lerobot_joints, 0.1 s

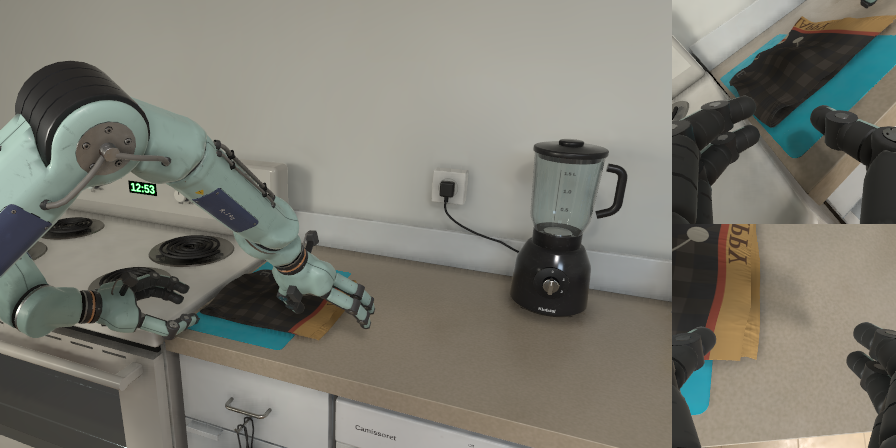R joints 26 29 6 97 -60 17 109, 724 -504 76, 60 -15 -78, -7 -99 13, 129, tips 0 -76 177, 15 75 178, -15 75 178. L joints -50 61 -16 112 35 -61 75, 659 -201 52, 86 -40 -32, -51 -77 -38, 50, tips 0 37 177, 15 -35 178, -15 -35 178. Torso joints 487. Camera -138 -862 569, 88 35 -32, 38 -93 1
{"right_j1.pos": 25.7, "right_j2.pos": 29.2, "right_j3.pos": 6.2, "right_j4.pos": 96.5, "right_j5.pos": -60.3, "right_j6.pos": 17.0, "right_j7.pos": 108.7, "right_grip.pos": 85, "right_thumb_x.pos": 0.0, "right_thumb_y.pos": -76.4, "right_thumb_z.pos": 176.7, "right_index_x.pos": 15.2, "right_index_y.pos": 75.0, "right_index_z.pos": 178.4, "right_middle_x.pos": -15.2, "right_middle_y.pos": 74.9, "right_middle_z.pos": 178.3, "left_j1.pos": -49.6, "left_j2.pos": 61.2, "left_j3.pos": -15.8, "left_j4.pos": 112.4, "left_j5.pos": 35.1, "left_j6.pos": -60.8, "left_j7.pos": 74.6, "left_grip.pos": 33, "left_thumb_x.pos": 0.0, "left_thumb_y.pos": 36.7, "left_thumb_z.pos": 176.5, "left_index_x.pos": 15.2, "left_index_y.pos": -35.4, "left_index_z.pos": 178.1, "left_middle_x.pos": -15.2, "left_middle_y.pos": -35.5, "left_middle_z.pos": 177.9, "t1.pos": 486.5}

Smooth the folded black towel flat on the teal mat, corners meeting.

{"right_j1.pos": 25.4, "right_j2.pos": 29.3, "right_j3.pos": 5.4, "right_j4.pos": 96.9, "right_j5.pos": -60.7, "right_j6.pos": 16.2, "right_j7.pos": 109.6, "right_grip.pos": 85, "right_thumb_x.pos": 0.0, "right_thumb_y.pos": -76.5, "right_thumb_z.pos": 176.9, "right_index_x.pos": 15.2, "right_index_y.pos": 74.8, "right_index_z.pos": 178.3, "right_middle_x.pos": -15.2, "right_middle_y.pos": 75.6, "right_middle_z.pos": 178.2, "left_j1.pos": -48.6, "left_j2.pos": 59.3, "left_j3.pos": -17.8, "left_j4.pos": 106.7, "left_j5.pos": 32.9, "left_j6.pos": -47.0, "left_j7.pos": 67.5, "left_grip.pos": 33, "left_thumb_x.pos": 0.0, "left_thumb_y.pos": 37.2, "left_thumb_z.pos": 176.7, "left_index_x.pos": 15.2, "left_index_y.pos": -35.1, "left_index_z.pos": 178.0, "left_middle_x.pos": -15.2, "left_middle_y.pos": -35.2, "left_middle_z.pos": 177.9, "t1.pos": 486.5}
